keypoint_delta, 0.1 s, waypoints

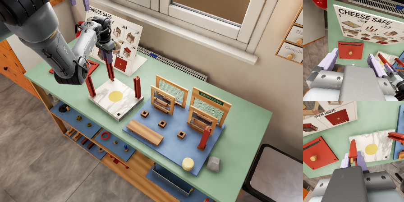R -233 789 904, -1 100 0, 78 1 -63, 23. L -393 637 1172, 0 100 0, 84 0 -55, 94. Base. Camera 978, 0 79 62, 100 0 0

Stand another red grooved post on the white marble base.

R504500501518500487482500517 L500500500 B500499501
